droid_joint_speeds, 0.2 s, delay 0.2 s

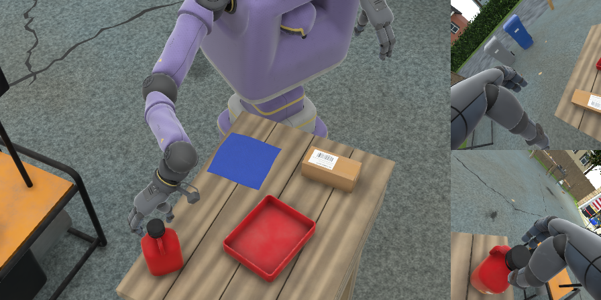R joints 64 57 -32 59 21 -100 79, 512 -685 978, 0 0 -100, -15 -99 0, 55, tips 17 5 105, 26 76 107, 7 76 107. L joints 121 7 -82 92 78 -97 84, 482 -33 1191, 0 0 -100, -100 0 0, 83, tips 17 11 104, 26 -92 107, 7 -92 107. Torso joints 328. Camera 1289 -881 2112, -58 30 -75, 52 85 -6

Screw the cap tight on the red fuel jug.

[-0.53, 0.53, 0.18, 0.23, 1.12, 1.18, -1.62, 0.33, 0.000, 0.000, 0.000, 0.000, 0.000, 0.000, 0.000, 0.000, 0.000, 0.00, 0.00, 0.00, -0.01, 0.00, 0.00, -0.01, 0.00, 0.000, 0.000, 0.000, 0.000, 0.000, 0.000, 0.000, 0.000, 0.000, -0.002]
